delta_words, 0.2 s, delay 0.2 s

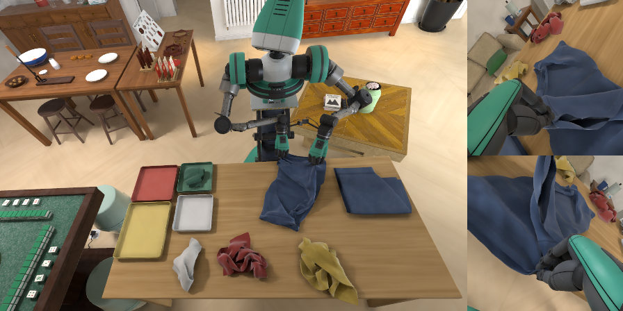R 197 1080 823, 0 100 0, -1 0 -100, 0, tips 16 44 125, 23 55 126, 3 50 125, -12 47 122, -27 49 109. L 306 956 679, 0 100 0, 48 0 88, 0, tips 11 -45 124, 21 -48 125, 1 -51 126, -12 -47 122, -28 -49 109. Base. Camera 1108, -7 79 61, 100 9 0

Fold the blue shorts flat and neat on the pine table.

R right 0 open 1t504535481i496478489m502491495r500500500 L right 43 down 28 away 35 ccw 3t509467481i498518491m503512494r500499500l500500500 B500500500
